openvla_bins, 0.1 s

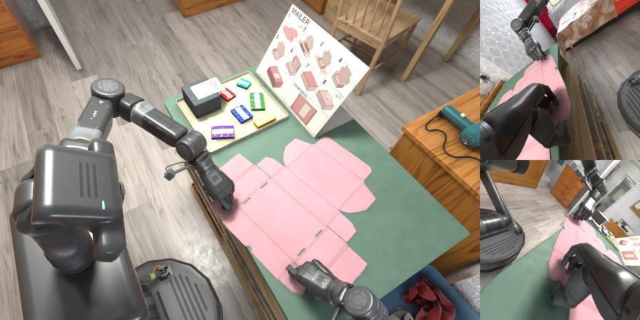R 169 347 823, -8 47 88, -68 -67 30, 20, tips 16 22 106, 17 71 107, 6 43 74, -9 40 66, -21 39 59. L -66 143 959, 8 62 78, -68 -53 50, 20, tips 16 -22 106, 17 -70 107, 6 -44 74, -10 -40 66, -21 -39 59. Base. Camera 876, 0 -55 -84

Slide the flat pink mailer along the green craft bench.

128 127 128 128 128 128 54 128 128 128 128 128 128 128 128 128 128 128 128 128 128 128 128 129 128 128 128 128 54 128 128 128 128 128 128 128 128 128 128 128 128 128 128 128 128 128 128
